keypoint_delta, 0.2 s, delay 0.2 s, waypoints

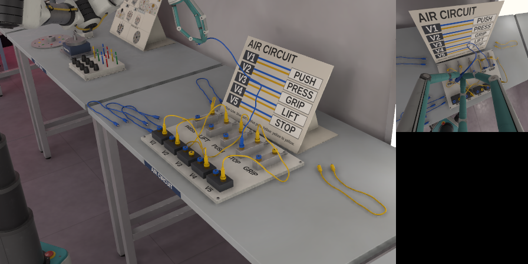R -26 573 1682, 39 92 -11, -23 -2 -97, 5, tips 0 -13 198, 5 5 197, -3 5 197. Base. Camera 902, -3 48 88, 100 7 0

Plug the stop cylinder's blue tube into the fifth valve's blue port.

R485514376549472520559469503t500519493i482487491m517486490 B500500500
